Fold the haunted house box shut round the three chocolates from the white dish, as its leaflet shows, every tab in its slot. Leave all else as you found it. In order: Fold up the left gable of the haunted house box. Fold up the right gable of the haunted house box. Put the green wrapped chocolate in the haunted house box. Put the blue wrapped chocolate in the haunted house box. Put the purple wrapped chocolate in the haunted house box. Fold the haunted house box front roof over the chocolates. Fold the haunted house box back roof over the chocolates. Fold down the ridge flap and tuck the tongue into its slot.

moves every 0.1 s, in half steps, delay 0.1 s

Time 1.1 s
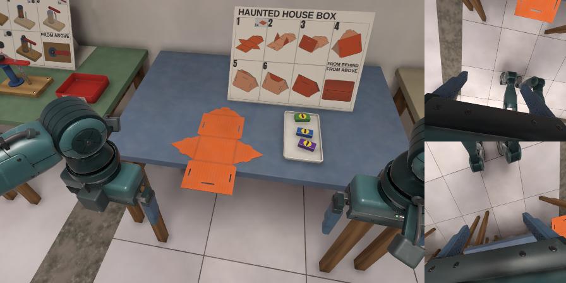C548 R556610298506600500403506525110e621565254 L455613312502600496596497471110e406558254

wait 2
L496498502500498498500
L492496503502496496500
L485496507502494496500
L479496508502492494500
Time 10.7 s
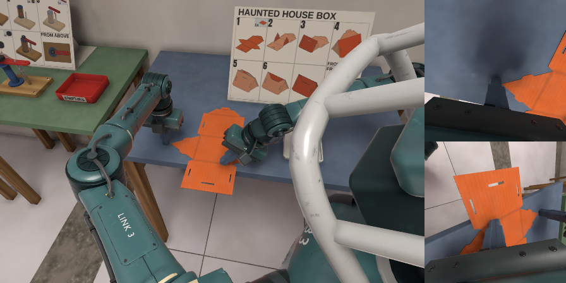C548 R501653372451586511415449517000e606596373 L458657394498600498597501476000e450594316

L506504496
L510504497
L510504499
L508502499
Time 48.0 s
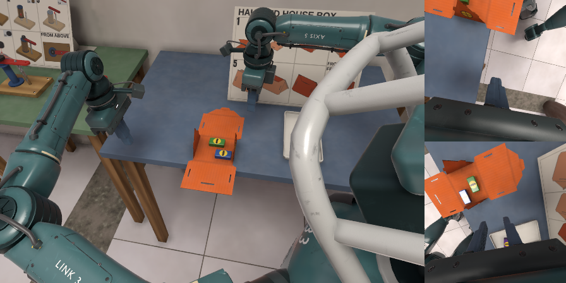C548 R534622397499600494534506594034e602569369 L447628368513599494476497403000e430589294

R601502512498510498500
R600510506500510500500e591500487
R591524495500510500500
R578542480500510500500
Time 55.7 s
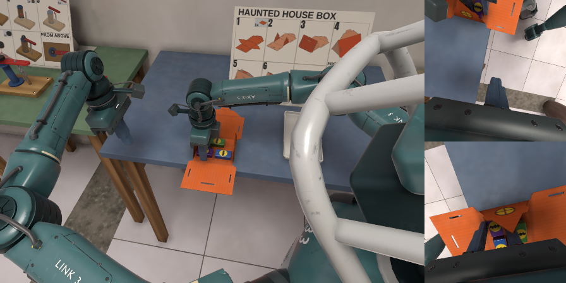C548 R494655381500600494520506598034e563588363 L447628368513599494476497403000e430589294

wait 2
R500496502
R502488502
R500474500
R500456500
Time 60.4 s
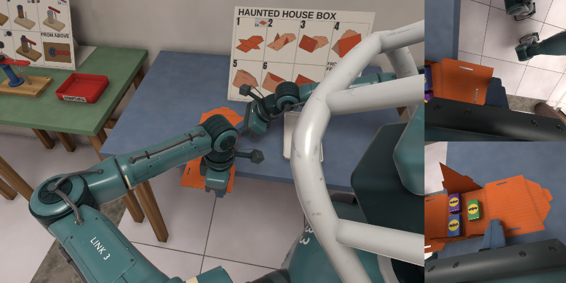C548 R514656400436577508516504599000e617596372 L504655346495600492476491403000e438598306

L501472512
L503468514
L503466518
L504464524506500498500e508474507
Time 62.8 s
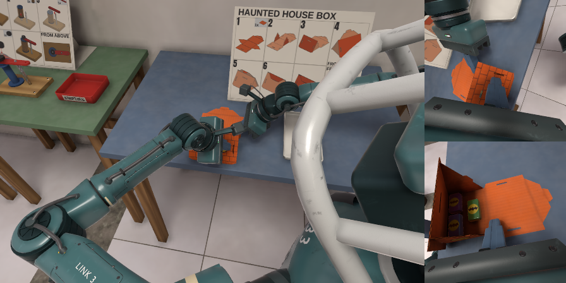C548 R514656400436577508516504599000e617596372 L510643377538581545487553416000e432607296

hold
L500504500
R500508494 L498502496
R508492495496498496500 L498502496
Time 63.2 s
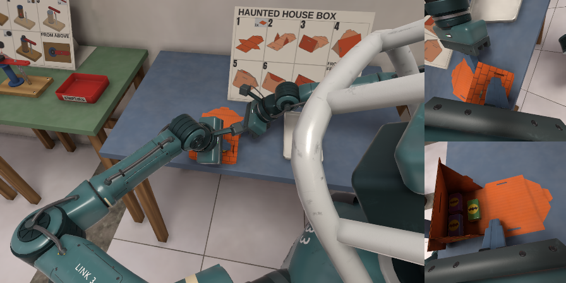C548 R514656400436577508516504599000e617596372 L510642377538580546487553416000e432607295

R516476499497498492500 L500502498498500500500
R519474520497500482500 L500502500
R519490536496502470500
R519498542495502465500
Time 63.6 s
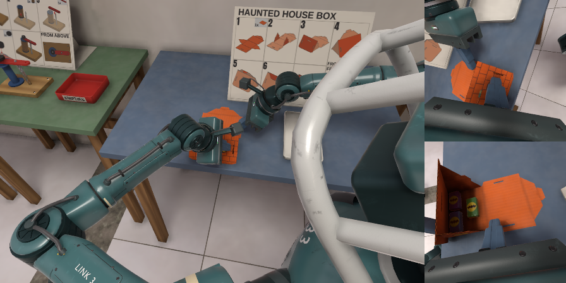C548 R518652403448585506517504598000e614591372 L510643376538581545487553416000e431607295

R519502542495500463500
R519504544495500463500
R519504544497502466500
R519502544497502466500
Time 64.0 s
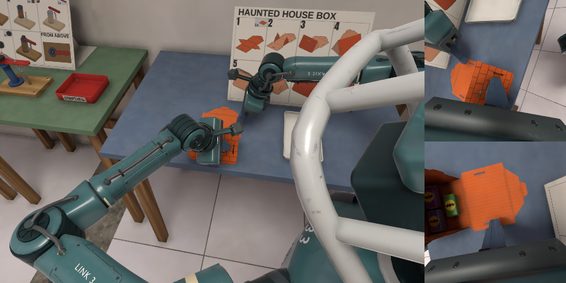C548 R521652412469595502518504598000e605589373 L510643376538581545487553416000e431607295

R519502544497500466500
R519500544497500466500
R517500537497502466500
R510500523498502480500
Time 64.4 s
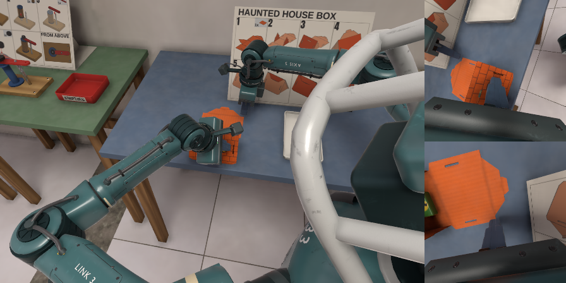C548 R526651422498600499520502598000e584588371 L510643376538581545487553416000e431607295

hold
R502500502
hold
R498502500
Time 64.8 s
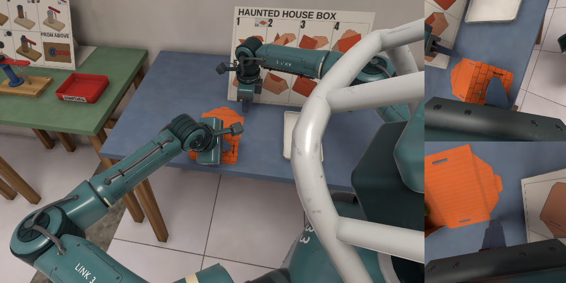C548 R526651423501600498520502598000e581589370 L510643376538581545487553416000e431607295

R500512502500500498500 L498498502
R500522504 L496498504
R498526506
R498524506
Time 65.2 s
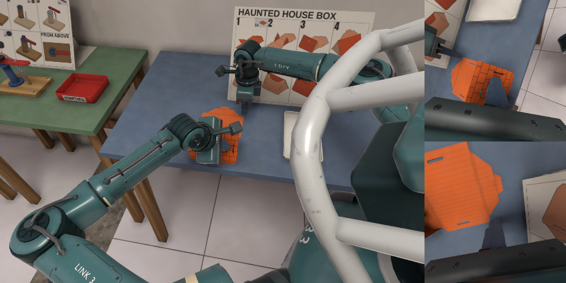C548 R526655423502600498520501598000e579591370 L509642377538581545487553416000e431607295

R498514500
R498504494
R499504492
R497504488
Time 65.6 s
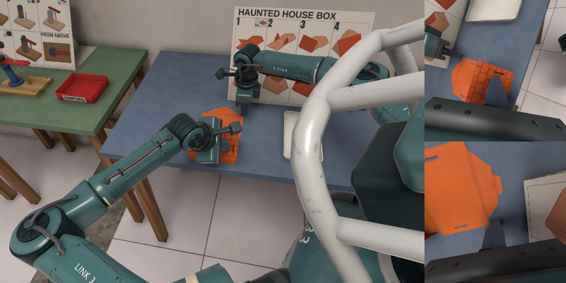C548 R526656423502600499520501598000e579592370 L509642377538581545487553416000e431607295

R497502490
R498500494
R498496494
R498490494
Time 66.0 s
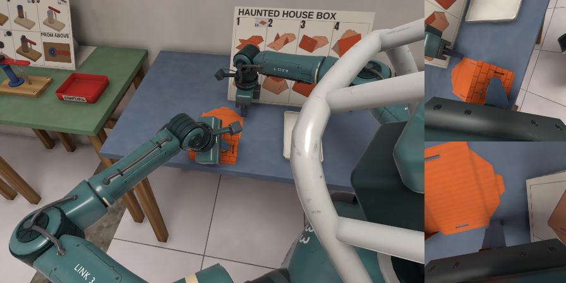C548 R526656422502600499520501598000e580591370 L509642377538581545487553416000e431606295

R498484496
R496482496
R497476492
R497470490
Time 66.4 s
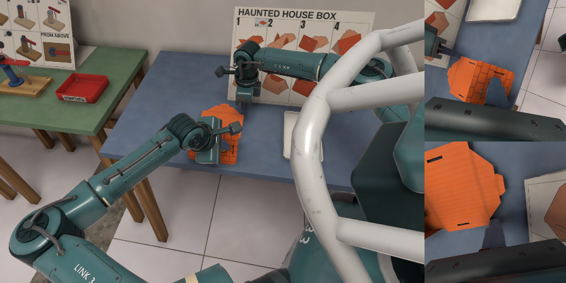C548 R526652422502600499520501598000e581590370 L509642377538581545487553416000e431606295

R497466486
R495466484
R494464475496498502500
R492460469490498503500
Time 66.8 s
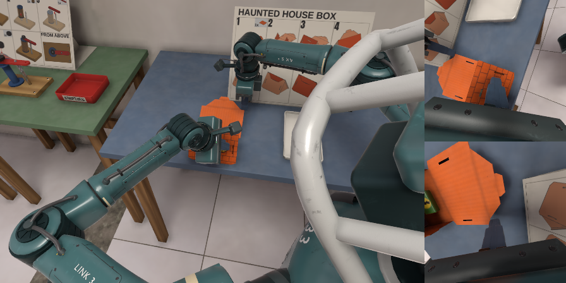C548 R525644419502600498520501598000e583584370 L509642377538581545487552416000e431606295

R493462461482500505500
R491466457476500504500
R490472453476498504500
R488480449480498504500
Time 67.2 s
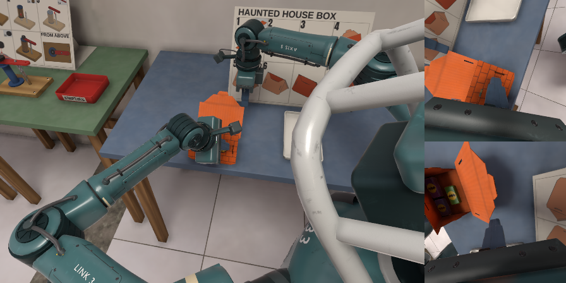C548 R524636411499599484520516597000e584581370 L509642377538581545487553416000e431606295

R488492445486500503500e508490503
R488502449492500501500 Le500496502
R483504457497500510500
R477512464502502520500
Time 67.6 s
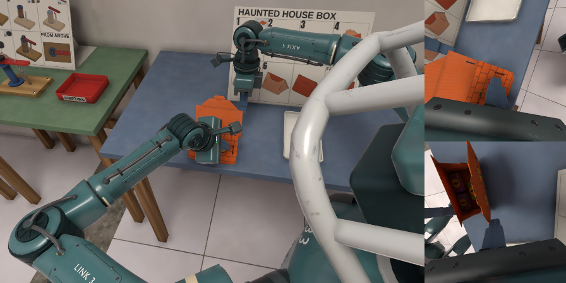C548 R521635400495597478519523596000e588580371 L509642377538581545487553416000e431606295

R472520472506502529500
R472522480505502533500
R473520486505504535500
R477518490505504533500
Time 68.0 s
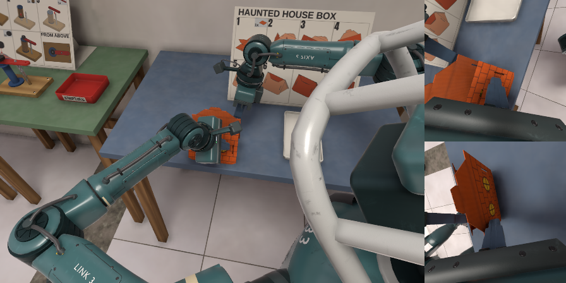C548 R516640396475595482516522596000e596582372 L509642377538581545487553416000e431606295

R485516491504502522500
R491510489503500512500
R495508490501500508500
R497508490502500506500
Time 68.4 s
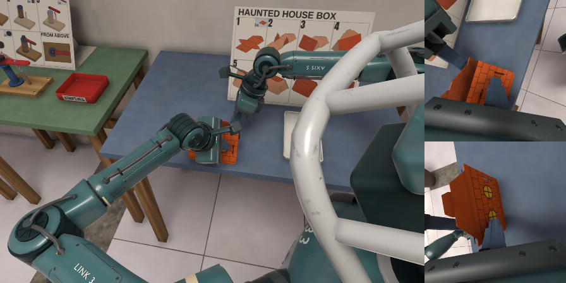C548 R513643393461591486514521597000e603586373 L509642377538581545487553416000e431606295

R497508492502500506500
R497508492
R496506496500500502500
R498504498500500502500 L500500500
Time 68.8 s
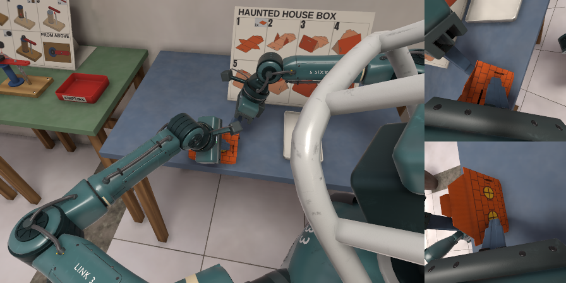C548 R512644392457589487513521597000e605587373 L509642377538581545487553416000e431606295

R506498506503502508500 L500500496
R515488515509502513500 L499498490
R529482512513504517500 L499496488
R538480501514504521500 L499494488
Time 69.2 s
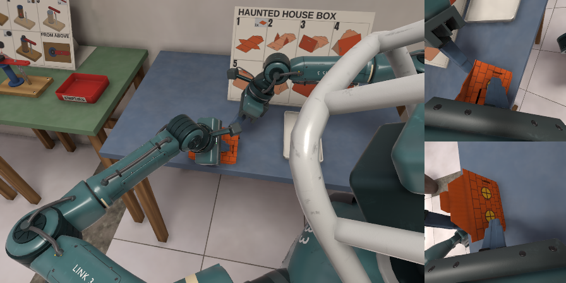C548 R514642394451587491513517598000e610588373 L509642375538581545487553416000e431606294

R543482491514504523500 L499496492
R541482487514504521500
R525490490509502513500
hold
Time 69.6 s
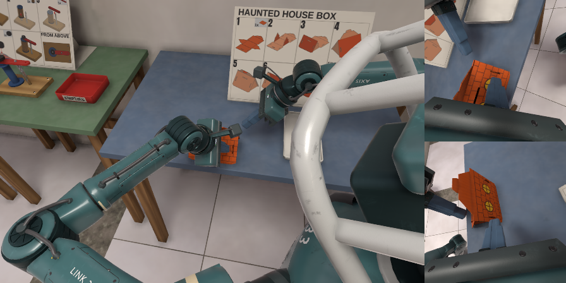C548 R523639392437578502514509599000e627588369 L509641374538581545487553416000e430605293

R500502500
R500500500
R500500498500500500540 L498496500502500502514
R503498492502500504540 L486476495501496510512
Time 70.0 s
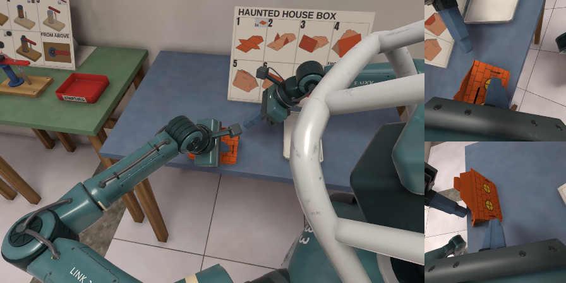C548 R523639391437577502514509599000e629589369 L509641374538581545487553416000e430605293

R503496482504502506540 L475456490500494520500
R506494476505502508540 L471444488500494524500
R506494476505500508534e519494491 L469444491498492524500
R502494476504500506500 L476450504498492522500
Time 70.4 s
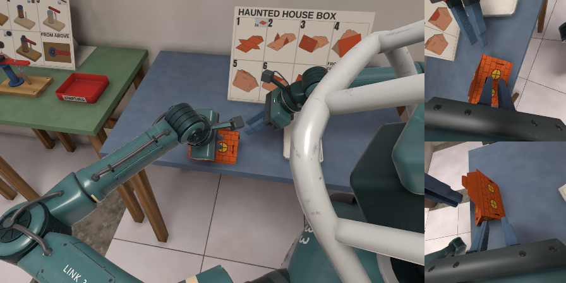C548 R524638387433574505515506599032e632589367 L503632372524585547483551416012e429599293

R496492478504500506500 L487458517500496520500
R485498483 L492468529501496514500
R477504488 L495476538499496510500
R466512495 L497480540499498510500
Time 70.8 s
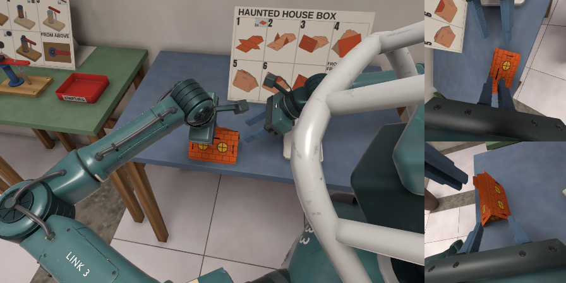C548 R522637383430571507514505599053e633588367 L500624377511587547480549415012e432591298

R462518503 L497484536499498508500
R461520507 L498490522502498504500
R463520507 L500496506e504488502
R474520504 Le500490498
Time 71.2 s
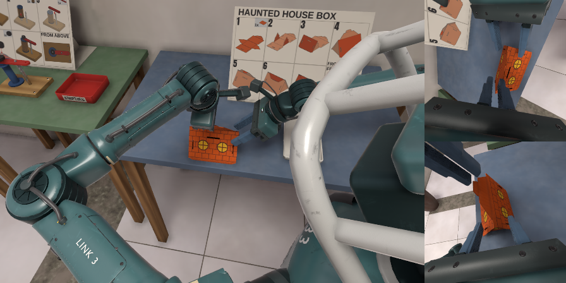C548 R513641384430572506514505599053e623590371 L500621383506588547479548415012e437587304

R486518503
R492518501
R496516502
R498510500
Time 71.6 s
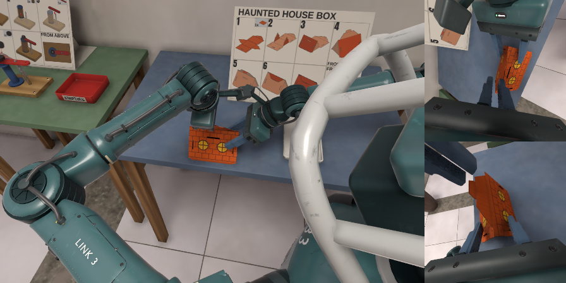C548 R510645384430572507514505599053e620592371 L500621383506588548479548415012e436587303

R500504500
hold
hold
L502504500
L502508500498500502500
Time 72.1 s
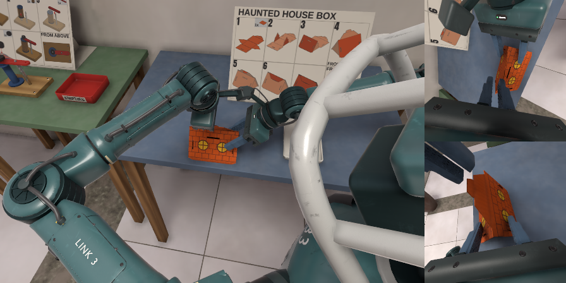C548 R510646385430571507514504599053e620593371 L500621383506588548479548415012e436587303

L502510502
L502510504
L502510502
L500508498
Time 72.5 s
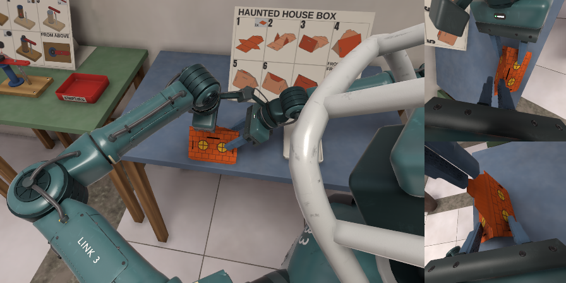C548 R510646384430571507514504599053e620593371 L501623383505588547479547414012e437588304

L500506498
L500506498
L498508496
L498510494
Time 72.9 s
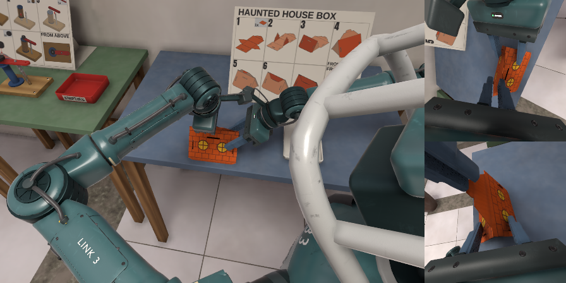C548 R510646384430571507514504599053e620593371 L501624383505588547479547414012e437588304

L498512494
L498516496
L498518500
L500518506
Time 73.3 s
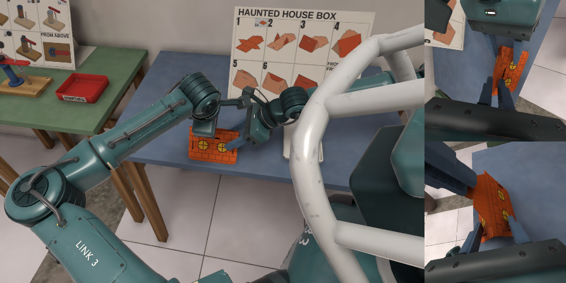C548 R510646384430571507514504599053e620593371 L500627381505588547479547414012e436590303

L499518508
L501516508
L501516508
L504514506
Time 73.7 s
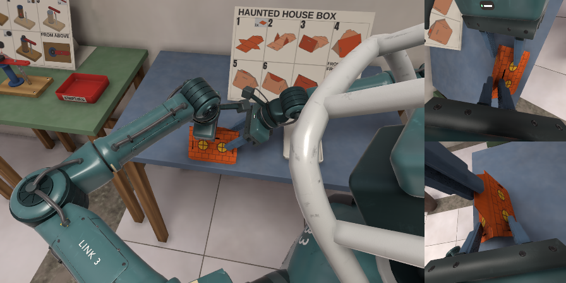C548 R510646384430571507514504599053e620593371 L500630383505588547479547414012e436591304

L502508504
R500500500500500500497
R500500500500500500490e500492500
R500500500500500500490
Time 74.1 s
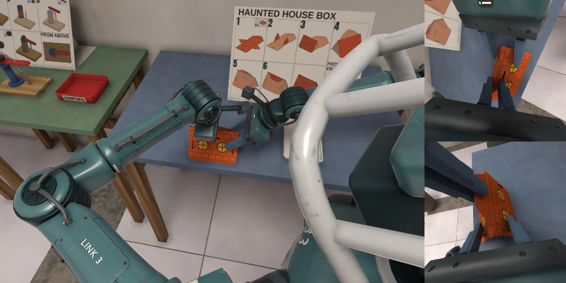C548 R510646385430571507514504599051e620592371 L501631383505588547479547414012e437592304

hold
hold
L500500500500500500497
R500502500500500500514
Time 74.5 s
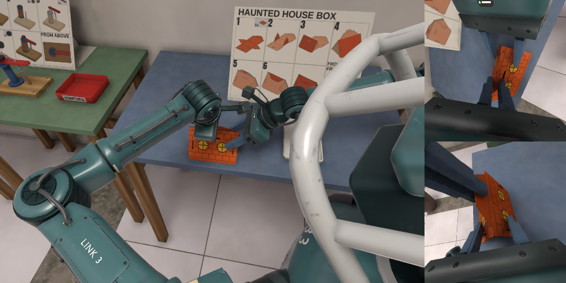C548 R510645385430571507514504599050e620592371 L501631383505588547479547414012e437592304

hold
hold
R498500500500500500491 L500498500500500500497
hold
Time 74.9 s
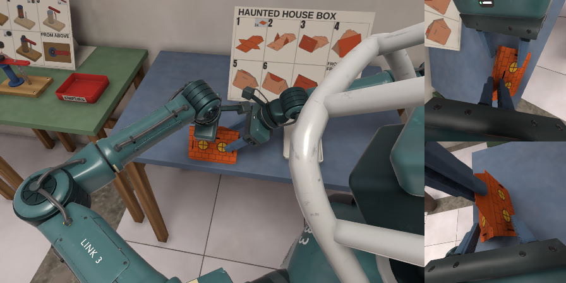C548 R510646384430571507514504599064e620592371 L501631383505588547479547414010e437592304

hold
hold
hold
hold
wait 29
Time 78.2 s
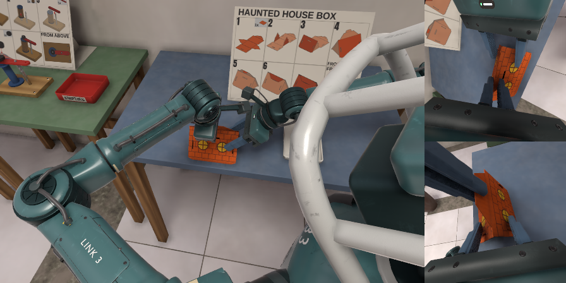C548 R510646384430571507514504599054e620592371 L501631383505588547479547414010e437592304

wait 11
L500504502
L502506502
L502506502
R502500500500500500497 L502506502500500500497
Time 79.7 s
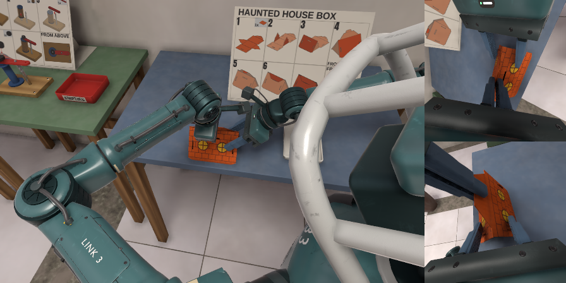C548 R510646384430571507514504599054e620592371 L501632384505588547479547414005e437592304

R500500500500500500496
R500500500500500500509
R500500500500500500490
R500500500500500500509
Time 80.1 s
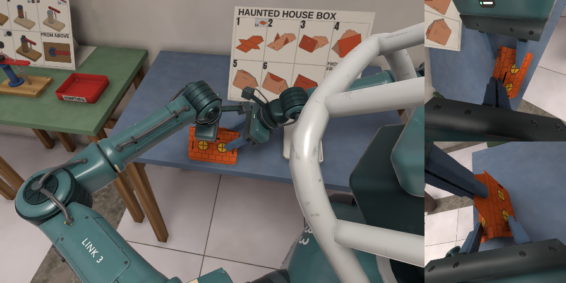C548 R510646384430571507514504599053e620592371 L501632384505588547479547415002e437593305

R500500500500500500490
L498504500498500500507
hold
hold
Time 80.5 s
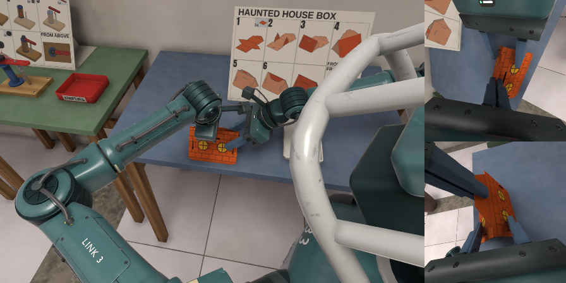C548 R510645384430571507514504599051e620592371 L501632384505588547479547414002e437593305

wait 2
R500502500498500498514
hold
R500502500500500500500
R500500500500500500490
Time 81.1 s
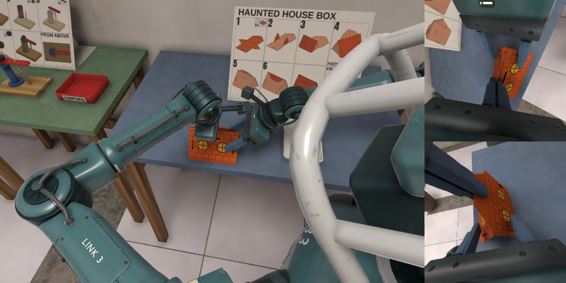C548 R510646384431572507514505599065e620592371 L501632384505588547479547414002e437593305

R500498500500500500500
hold
hold
L500504500
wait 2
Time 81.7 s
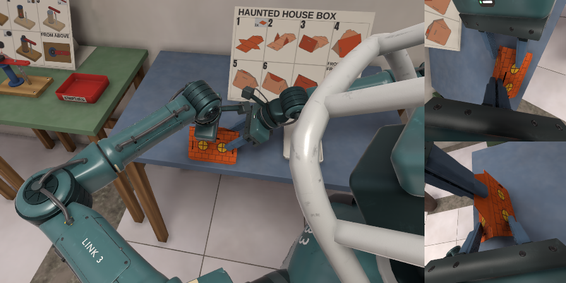C548 R511646384431572507514505599053e620592371 L501632384505588547479547414002e437593305

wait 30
L500504500500500500526
hold
hold
hold
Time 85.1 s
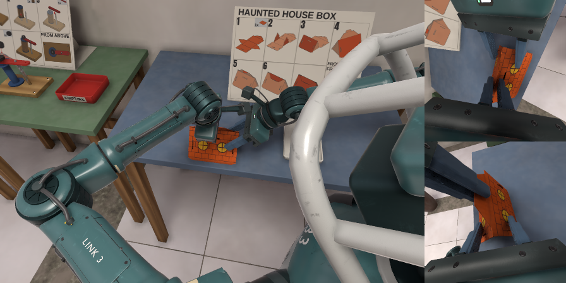C548 R511646384431572507514505599052e620592371 L501633384505588547479547414015e437593305

hold
hold
hold
hold
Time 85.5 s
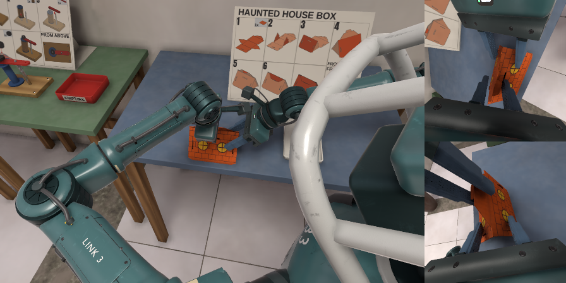C548 R511646384431572507514505599052e620592371 L501633384505588547479547414028e437593305

L498500494
L495498484
L494498477
L494500477
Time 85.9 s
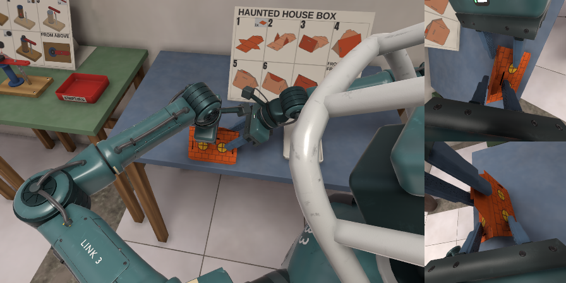C548 R510646384431572507514505599052e620592371 L500632382505588547479547414028e435593303

L493504481
R500502502 L495510484
L497516488
L499520490
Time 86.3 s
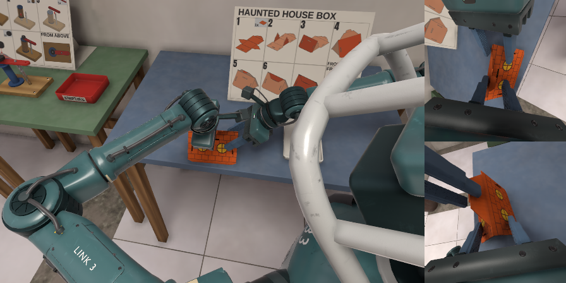C548 R510645384430572506514505599053e620592371 L499633378505588548479548415029e434593300

L499522492
L498524496
L500522498
L502520500
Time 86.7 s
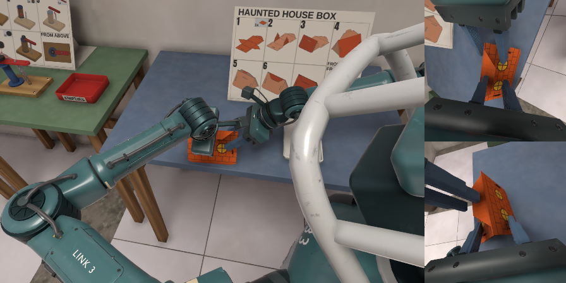C548 R510646384430572506514505599052e620592371 L499637377505588548479548415029e433595299

L502516502
L502514504
L501514508
L501512508
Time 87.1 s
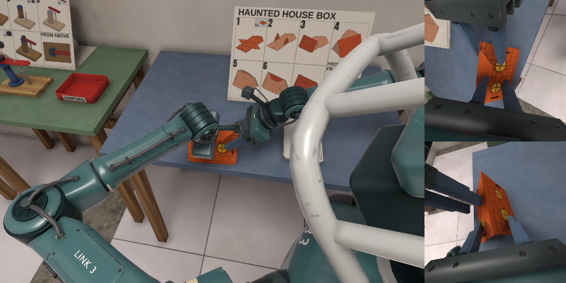C548 R510646384430572506514505599052e620592371 L499639377505588548479548415029e433597300

L501512508
L503514510
hold
L502514504
